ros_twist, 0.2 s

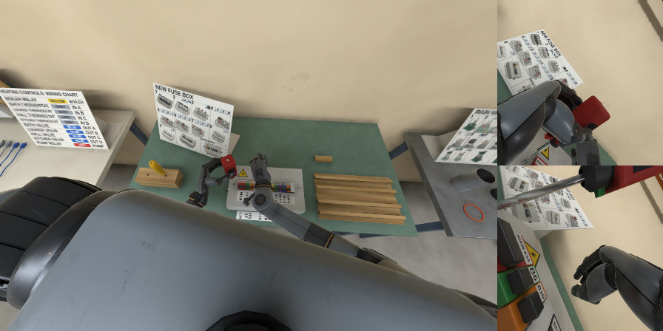R 470 70 955, 75 -7 -66, 57 58 59, 10, tips 17 33 124, 25 60 124, 6 60 125, -13 40 67. L 347 172 1088, 69 -72 0, -72 -69 0, 36, tips 17 -17 123, 26 -69 125, 6 -70 125, -15 -70 121. Base. Head 17 63. Camera 111 19 1626, 44 13 -89, 29 -96 0

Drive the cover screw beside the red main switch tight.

right_twist: {linear: {x: 0.000, y: 0.000, z: 0.000}, angular: {x: 0.00, y: 0.00, z: 0.00}}
right_gripper: {position: 0.010}
right_thumb: {thumb_x: 0.000, thumb_y: 0.000, thumb_z: 0.000}
right_index: {index_x: 0.000, index_y: 0.000, index_z: 0.000}
right_middle: {middle_x: 0.000, middle_y: 0.000, middle_z: 0.000}
right_ring: {ring_x: 0.000, ring_y: 0.000, ring_z: 0.000}
left_twist: {linear: {x: 0.003, y: -0.003, z: -0.004}, angular: {x: 0.00, y: 0.00, z: 0.00}}
left_gripper: {position: 0.021}
left_thumb: {thumb_x: 0.000, thumb_y: 0.000, thumb_z: 0.000}
left_index: {index_x: 0.000, index_y: 0.000, index_z: 0.000}
left_middle: {middle_x: 0.000, middle_y: 0.000, middle_z: 0.000}
left_ring: {ring_x: 0.000, ring_y: 0.000, ring_z: 0.000}
cmd_vel: {linear: {x: 0.000, y: 0.000}, angular: {z: 0.00}}
head: {pan: 0.00, tilt: 0.00}
